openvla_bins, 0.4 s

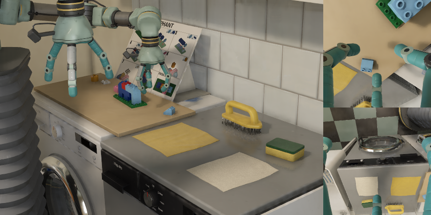R -193 -63 1228, 3 94 34, -4 -34 94, 142, tips 0 -82 147, 71 41 147, -71 41 147. L -32 -70 1889, 4 95 30, -25 -28 92, 62, tips 0 39 146, 34 -19 147, -33 -20 146. Base. Camera 664, -3 -94 -34

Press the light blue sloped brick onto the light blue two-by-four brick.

128 128 128 128 128 128 255 128 128 128 128 128 128 128 128 128 150 142 113 120 47 95 111 128 128 128 128 128 128 128 128 128 128 128 128
